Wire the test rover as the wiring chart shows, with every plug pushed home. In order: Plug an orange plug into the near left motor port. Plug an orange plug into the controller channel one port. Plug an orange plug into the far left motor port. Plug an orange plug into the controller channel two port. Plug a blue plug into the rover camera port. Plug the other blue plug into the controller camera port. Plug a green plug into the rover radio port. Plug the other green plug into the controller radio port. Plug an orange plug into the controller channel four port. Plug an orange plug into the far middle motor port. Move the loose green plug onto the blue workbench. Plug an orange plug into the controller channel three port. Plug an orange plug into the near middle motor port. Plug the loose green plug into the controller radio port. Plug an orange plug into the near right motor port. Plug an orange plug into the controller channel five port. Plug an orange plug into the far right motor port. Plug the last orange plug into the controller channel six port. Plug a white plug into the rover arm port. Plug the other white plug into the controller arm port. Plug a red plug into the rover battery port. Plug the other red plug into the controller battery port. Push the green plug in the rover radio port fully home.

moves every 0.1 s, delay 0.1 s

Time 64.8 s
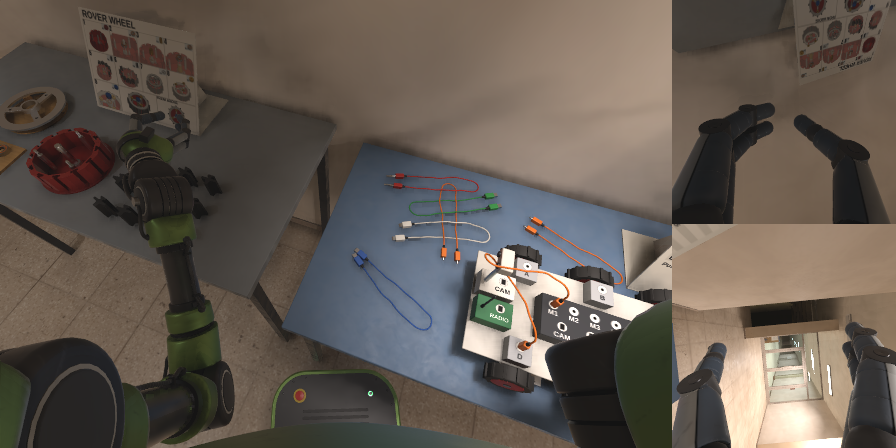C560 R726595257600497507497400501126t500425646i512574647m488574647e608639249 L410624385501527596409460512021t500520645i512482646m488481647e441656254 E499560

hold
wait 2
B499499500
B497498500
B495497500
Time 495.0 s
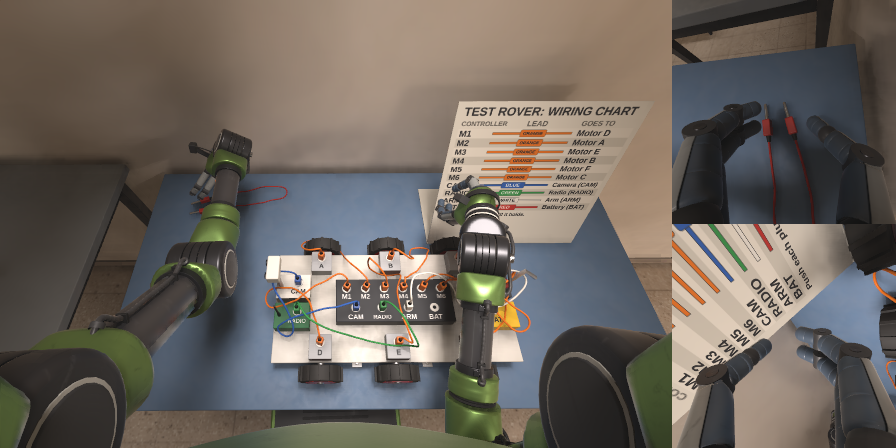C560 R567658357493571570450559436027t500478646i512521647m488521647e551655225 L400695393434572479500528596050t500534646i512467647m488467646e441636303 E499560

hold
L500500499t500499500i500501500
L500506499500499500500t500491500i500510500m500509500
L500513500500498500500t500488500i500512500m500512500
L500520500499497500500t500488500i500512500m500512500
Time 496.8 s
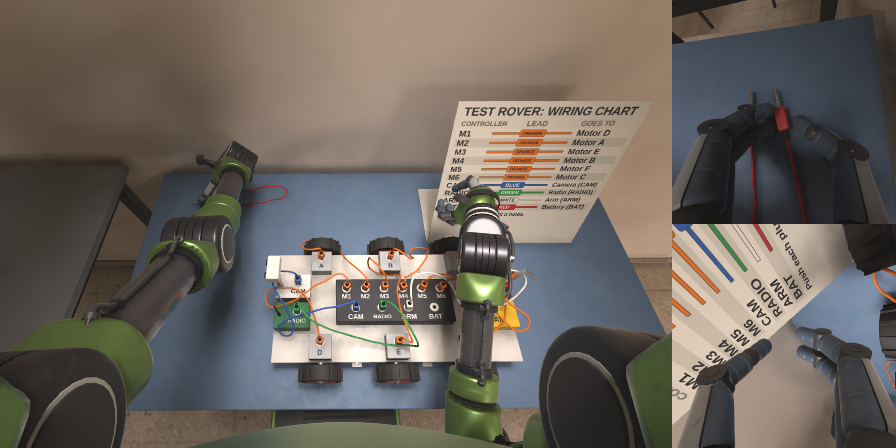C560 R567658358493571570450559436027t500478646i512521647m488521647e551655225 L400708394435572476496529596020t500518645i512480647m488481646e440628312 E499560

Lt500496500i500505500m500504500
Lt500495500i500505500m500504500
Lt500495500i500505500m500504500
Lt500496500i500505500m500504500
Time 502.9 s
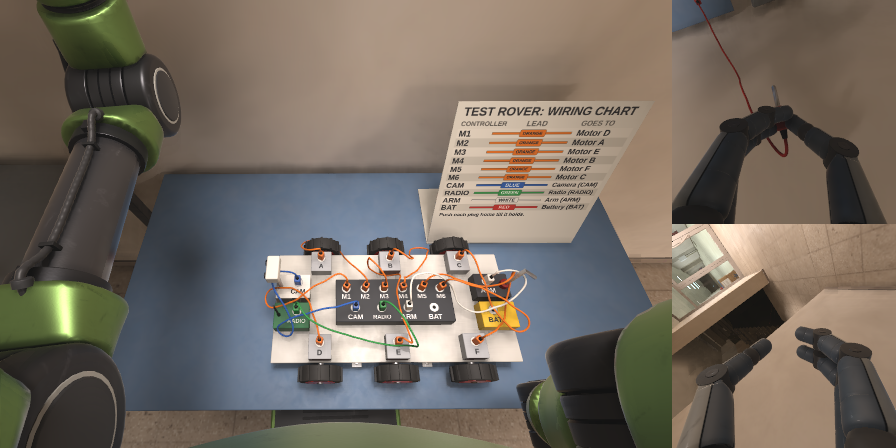C560 R714611256587544522451578538027t500478646i512521647m488521647e588651247 L396515378461570560419443514000t500510645i512501643m488486646e432572337 E499560

hold
R498499499 L498500498
R497499499 L497500498
hold
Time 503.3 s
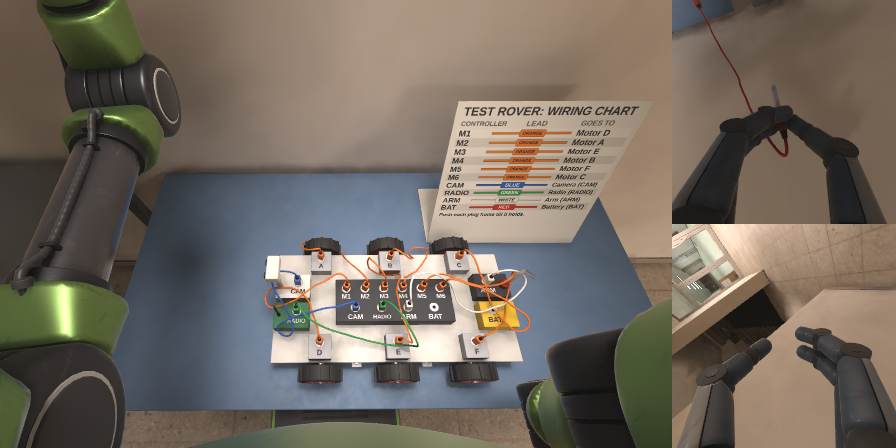C560 R714611256587544522451578538027t500478646i512521647m488521647e587651247 L396515378461570560419442514000t500510645i512501643m488486646e432572337 E499560

hold
hold
hold
hold
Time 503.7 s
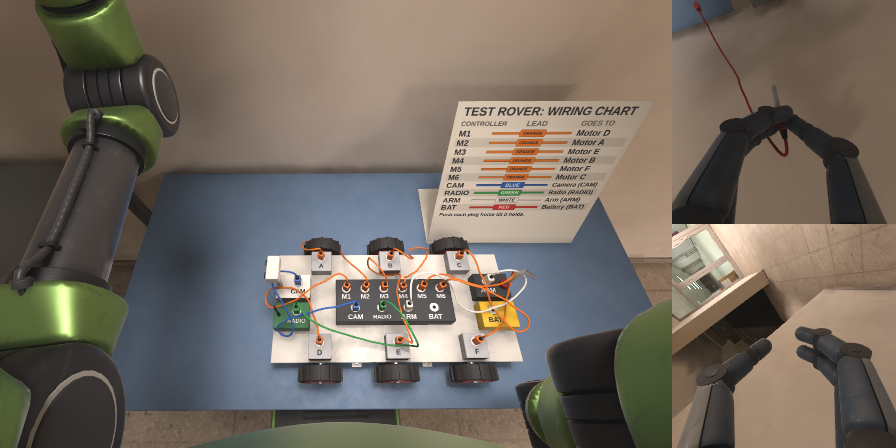C560 R714610256587544522451578538027t500478646i512521647m488521647e587651247 L396515378461570560419443514000t500510645i512501643m488486646e432572337 E499560

hold
hold
Lt500492497i500502499m500515493
hold
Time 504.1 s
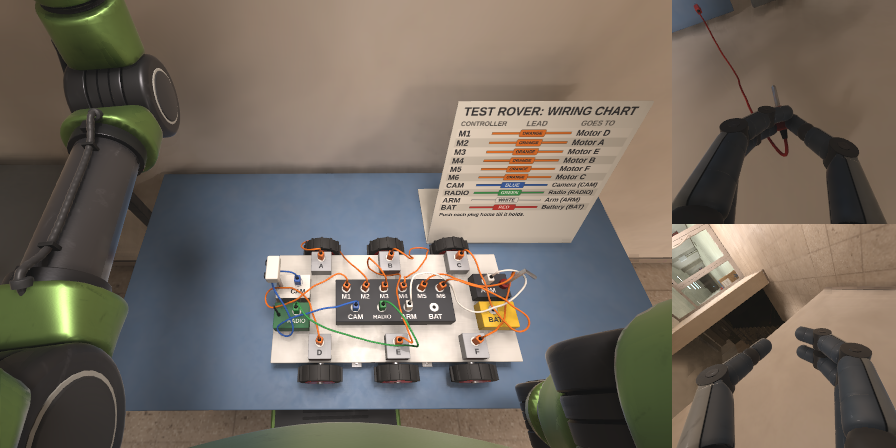C560 R714611256587544522451578538027t500478646i512521647m488521647e587651247 L396515378461570560419443514000t500510645i512501643m488486646e432572337 E499560

B498497500
B494491500
B488481499
B483471499
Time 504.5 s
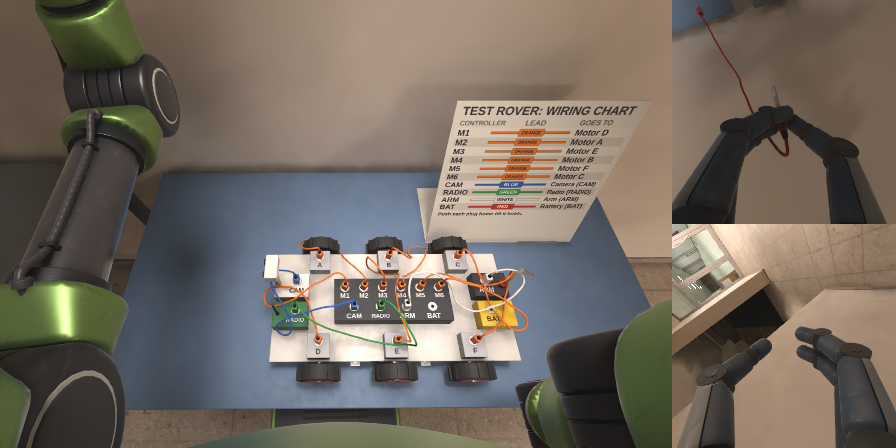C560 R714610256587544522451579537027t500478646i512521647m488521647e588651247 L396516378461570560419443514000t500510645i512501643m488487646e433572336 E499560

B477462498
B472455498
B468449498
B465444498
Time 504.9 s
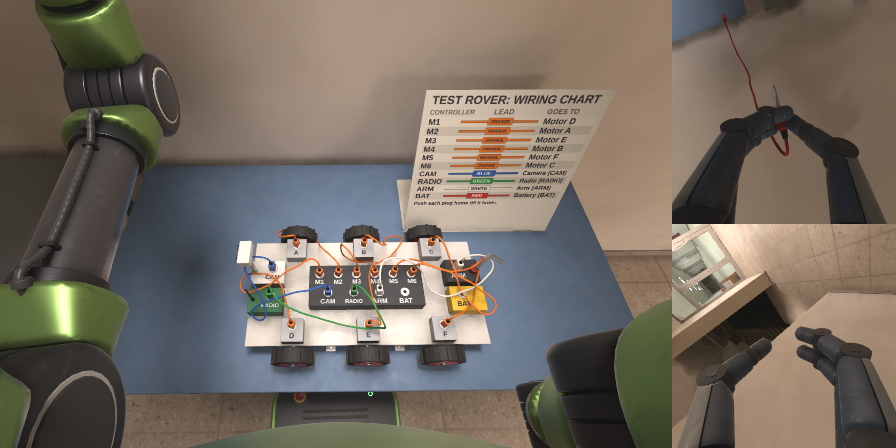C560 R714610256587544522451578538027t500478646i512521647m488521647e585651248 L396515377461570560419443514000t500510645i512501643m488487646e430572338 E499560

B463441498
B462439498
B463440498
B464442498
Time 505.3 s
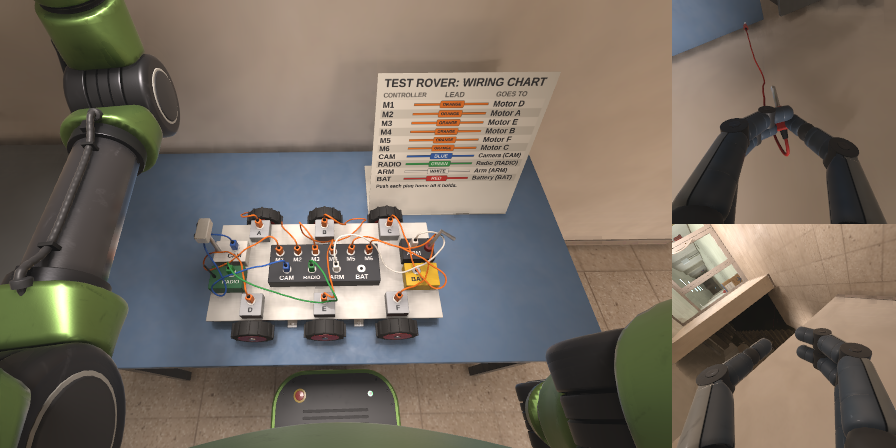C560 R714610256587544522451578538027t500478646i512521647m488521647e584651249 L396515378461570560419443514000t500510645i512501643m488487646e429572338 E499560

B466446498
B469451498
B474457498
B479465498
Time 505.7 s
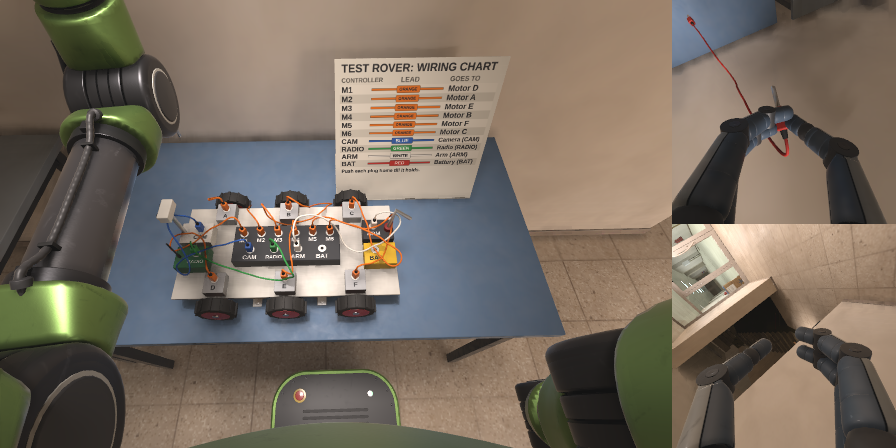C560 R713611257587545522450578538027t500478646i512521647m488521647e584651249 L395515378461570560420442514000t500510645i512501643m488487646e428572338 E498560

B484474499
B490484500
hold
hold
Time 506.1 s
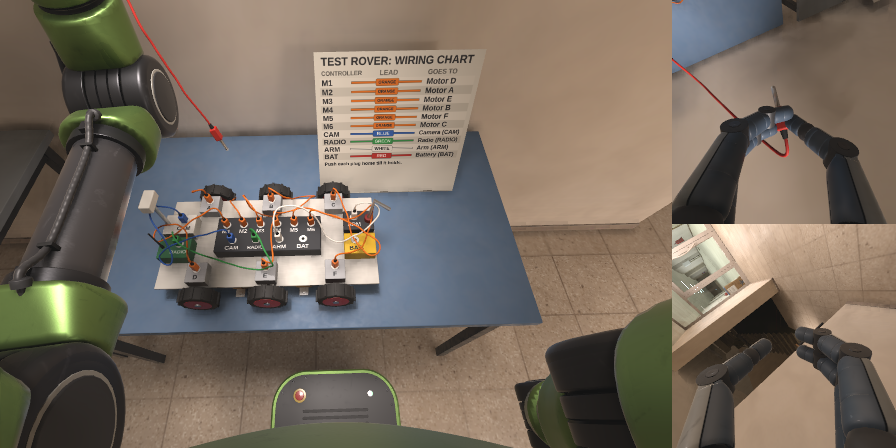C560 R713611257587545522450578538027t500478646i512521647m488521647e585651248 L395515378460570560420442514000t500510645i512501643m488487646e429572337 E498560

hold
hold
hold
hold
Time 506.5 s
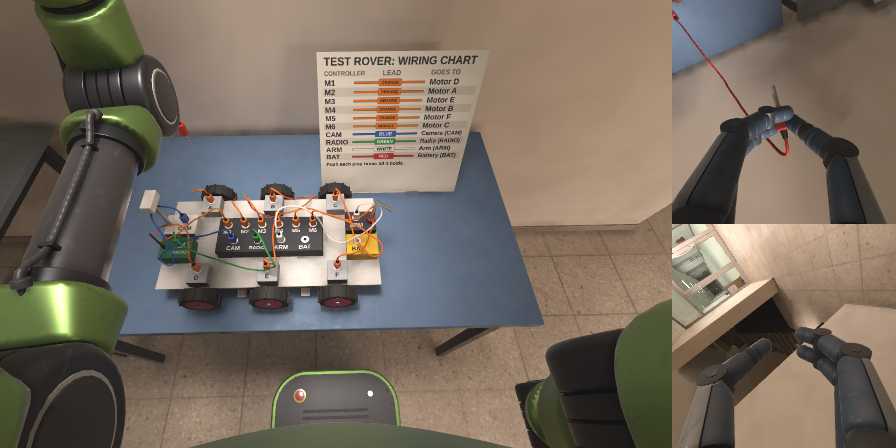C560 R714610256587544522451579537027t500478646i512521647m488521647e588651247 L395516378461570560419443514000t500510645i512501643m488487646e433572336 E499560

hold
hold
hold
hold
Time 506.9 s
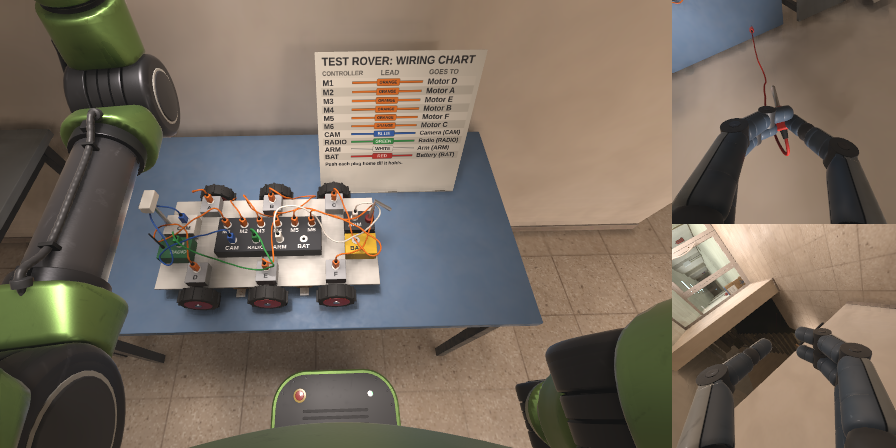C560 R713611256587544522451578538027t500478646i512521647m488521647e587651247 L396515378461570560419442514000t500510645i512501643m488487646e432572337 E499560

hold
hold
hold
hold
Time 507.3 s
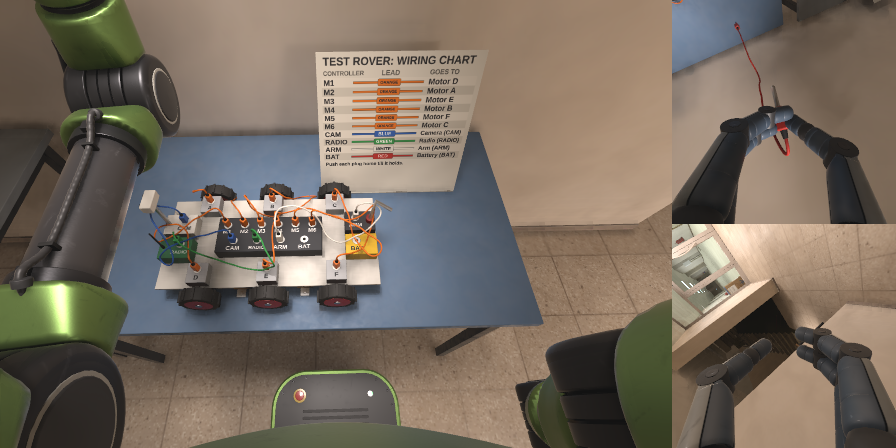C560 R714610256587544522451578538027t500478646i512521647m488521647e587651247 L396515378461570560419443514000t500510645i512501643m488487646e432572336 E499560

hold
hold
hold
hold
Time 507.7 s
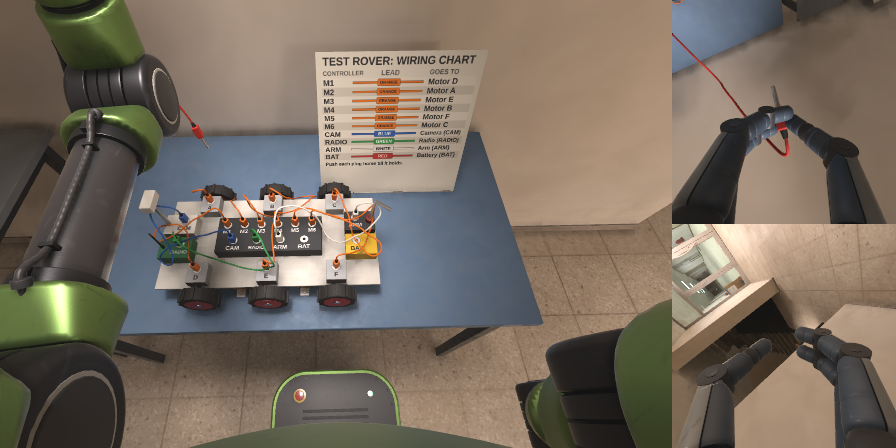C560 R714611256587544522451578538027t500478646i512521647m488521647e587651247 L396515378461570560419443514000t500510645i512501643m488487646e432572337 E499560

hold
hold
hold
hold
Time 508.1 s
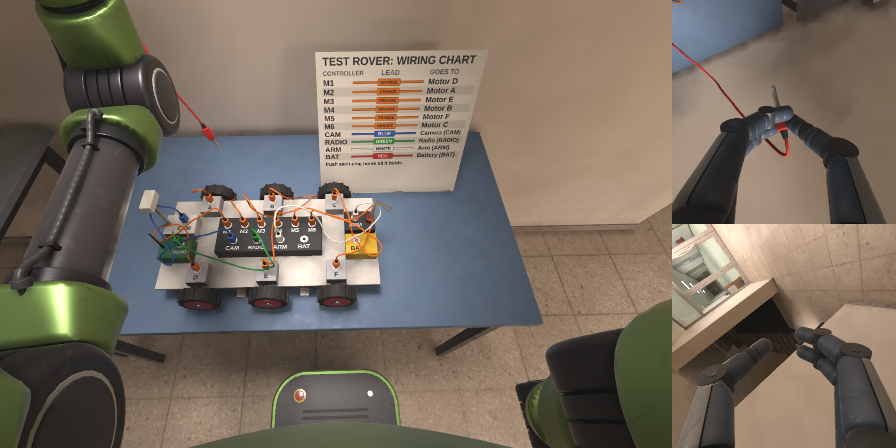C560 R714611256587544522451578538027t500478646i512521647m488521647e587651247 L396515378461570560419443514000t500510645i512501643m488487646e432572337 E499560

hold
hold
hold
hold
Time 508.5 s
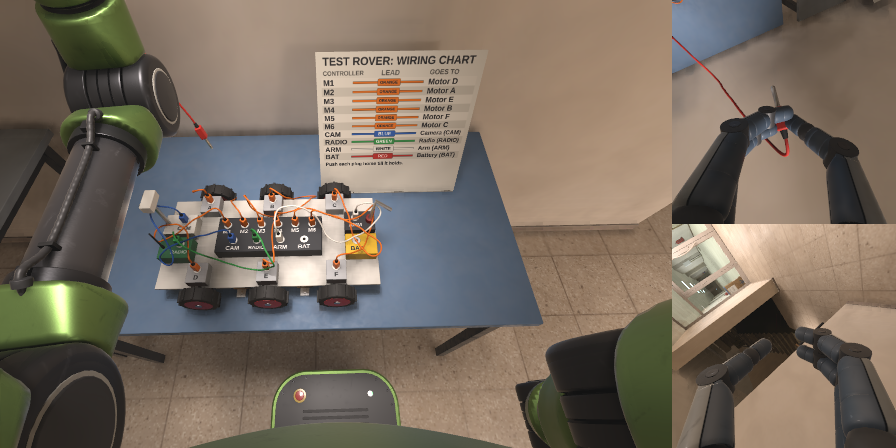C560 R714611256587544522451578538027t500478646i512521647m488521647e587651247 L396515378461570560419443514000t500510645i512501643m488487646e432572337 E499560

hold
L501500497
L505500496500499500500
L510499495
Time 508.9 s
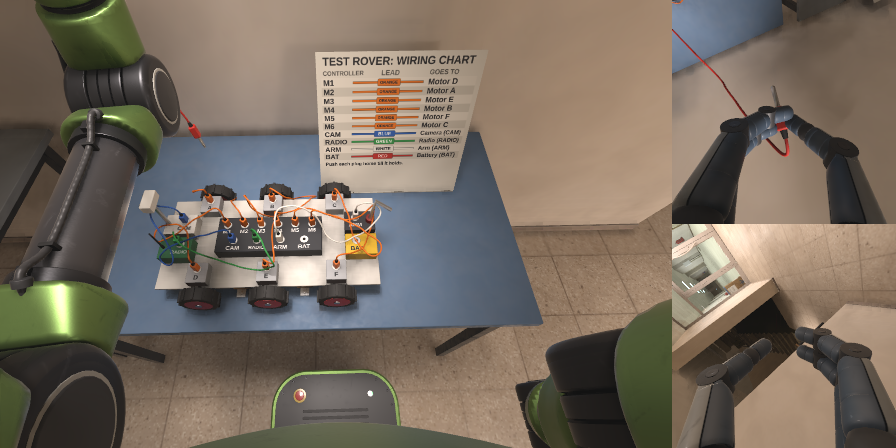C560 R714611256587544522451578538027t500478646i512521647m488521647e587651247 L396515378461570560419443514000t500510645i512501643m488487646e432572337 E499560

L516499494499499500500
L523498492499500500500
L530499490498501500500
L537499488498502500500
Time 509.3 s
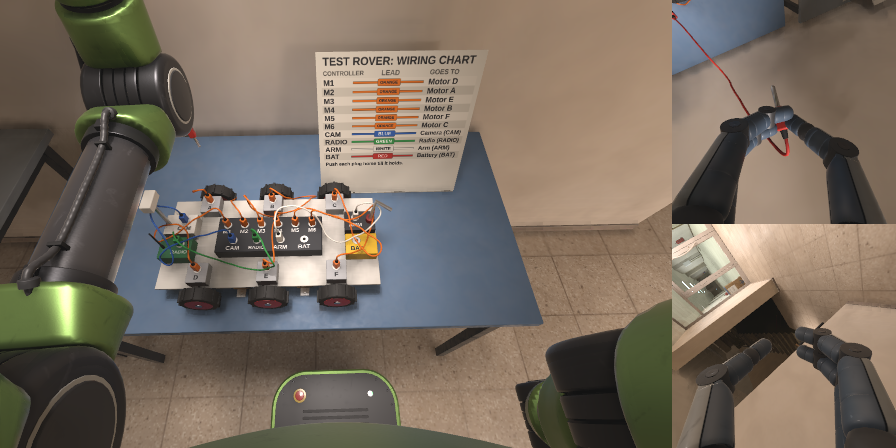C560 R714610256587544522451578538027t500478646i512521647m488521647e587651247 L403515376460570559419442514000t500510645i512501643m488487646e439572337 E499560

L543499486499504500500
L550499484499505501500
L556499483499507500500
L563500481499510500500
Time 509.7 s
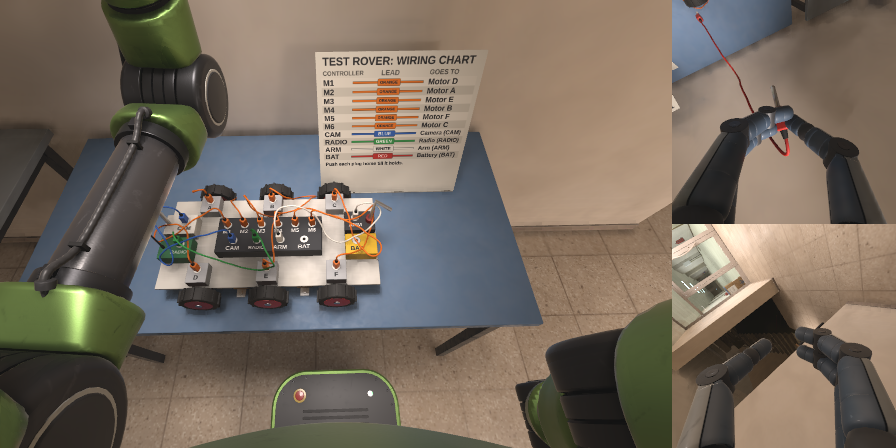C560 R713611256587544522451578538027t500478646i512521647m488521647e587651247 L418515371463571560421442519000t500510645i512501643m488487646e453571337 E499560

L569501479500513499500
L575500477500516499500
L580499476501518498500t500490496i500502499m500516493
L585499475500521498500t500488495i500504498m500517493
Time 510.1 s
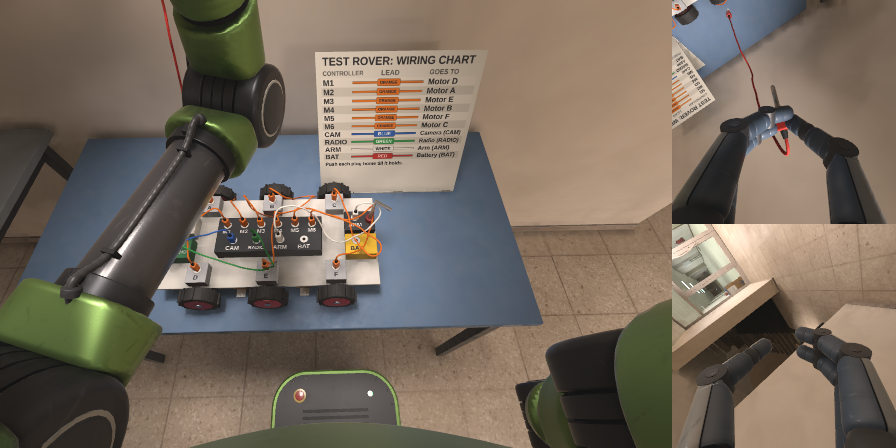C560 R713611256587544522451578538027t500478646i512521647m488521647e587651247 L442515365473571565424442531000t500510645i512501643m488487646e473571332 E499560

L589500475501523497500t500492497i500501499m500514494
L590501476500524498500
L590501476501525498500t500489496i500502499m500517493
L590500477500526499500t500486494i500505498m500519492
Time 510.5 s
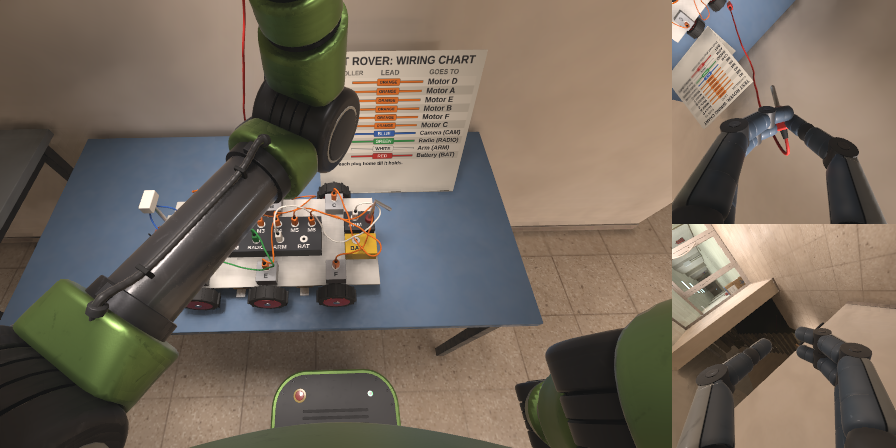C560 R713611256587544522451578538027t500478646i512521647m488521647e587651247 L468515359490571570432444547000t500510645i512501643m488487646e490570325 E499560

L589498476500526499500t500488494i500504498m500518492
L589497476500526498500t500487494i500504498
L588497475500526498500t500485492i500506496m500521490
L589498475500526497500t500482491i500508495m500523489
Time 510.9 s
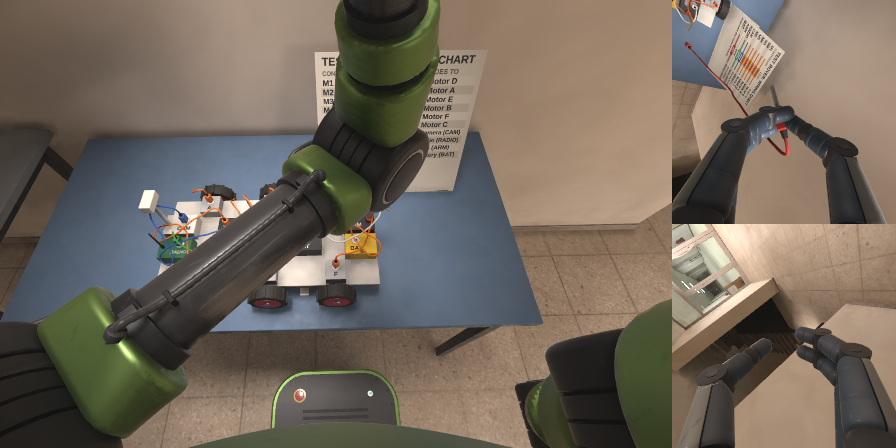C560 R713611257587544522451578538027t500478646i512521647m488521647e586651248 L502515351513571569450444566000t500509645i512502643m488486646e511570308 E499560

L590500474500526497500t500480489i500509494m500525487
L592500474500526496500t500479489i500510495m500526487
L593501474500525495500
L593501474501525493500t500480489i500509495
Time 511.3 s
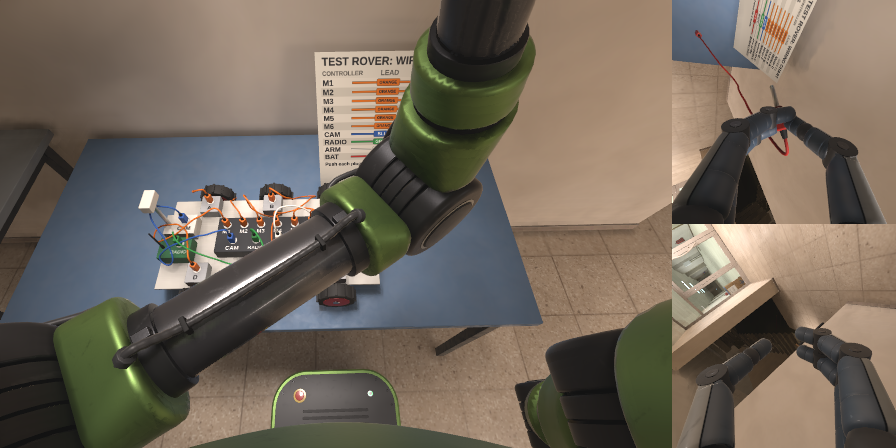C560 R713611257587544522451578538027t500478646i512521647m488521647e586651248 L528515344532570564467445577000t500508644i512504642m488486646e519571299 E499560

L592505474500524492500
L590518475499523493500
L587534476496521495500
L581554479494519497500
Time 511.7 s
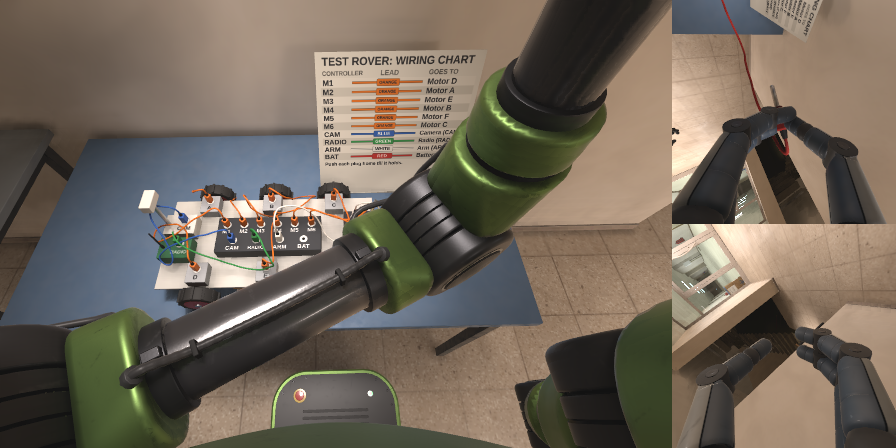C560 R713611257587544522451578538027t500478646i512521647m488521647e586651248 L558518336551568552484448584000t500508644i512504642m488486646e525573289 E499560

L574568482492516498500
L566579485490514498500
L560584487490512498500
L552586488490511497500
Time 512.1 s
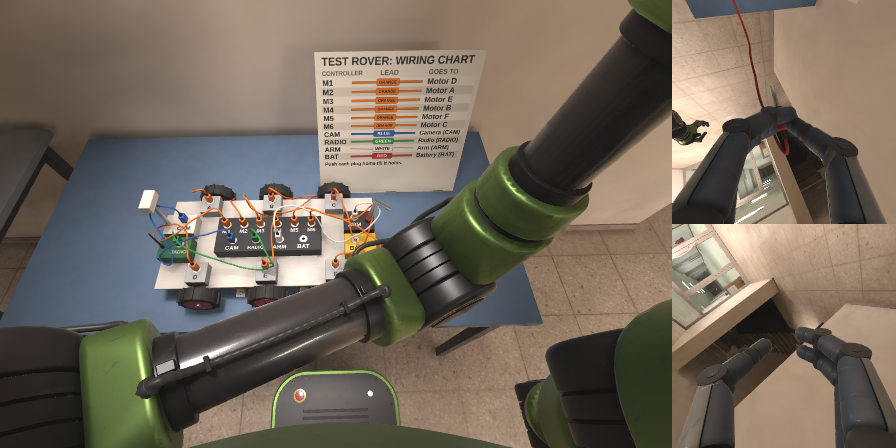C560 R713611257587544522450578538027t500478646i512521647m488521647e586651248 L586543329561571534500457590000t500508644i512504642m488486646e524591281 E499560

L544586488490509496500
L534586489490508495500
L524587490490506494500
L511586493490504494500t500482491i500507496m500525488
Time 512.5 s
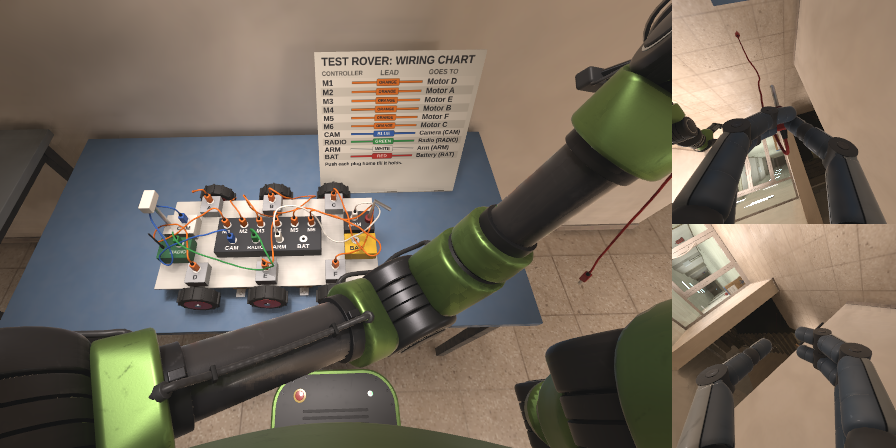C560 R713611257587544522450578538027t500478646i512521647m488521647e586651248 L598567326566572522506466594000t500508644i512504642m488486646e520604279 E499560

L498584497491501494500t500480489i500509494m500527486
L480578501492498494500t500485493i500505497m500523489
L466572505493496495500t500491497i500501500m500518492
L451564508494493495500t500494498i500498501m500516493
